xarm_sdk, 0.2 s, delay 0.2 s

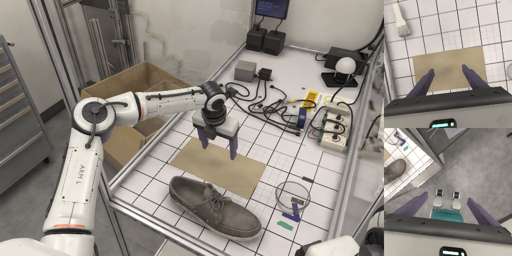R 371 35 337, 0 0 -100, 0 -100 0, 128. L 468 638 66, 17 17 -97, 70 -72 0, 90. Camera 214 -6 770, 19 73 -66, 96 -27 -2
right.set_servo_cartesian([370.6, 35.1, 336.7, -179.9, -0.1, 0.1])
right.set_gripper_position(850)
left.set_servo_cartesian([467.8, 637.8, 66.3, 179.9, -13.9, 44.1])
left.set_gripper_position(598)

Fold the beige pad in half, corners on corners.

right.set_servo_cartesian([370.8, 35.0, 336.6, -179.9, 0.0, 0.1])
left.set_servo_cartesian([468.2, 637.5, 48.4, 179.9, -14.0, 44.3])
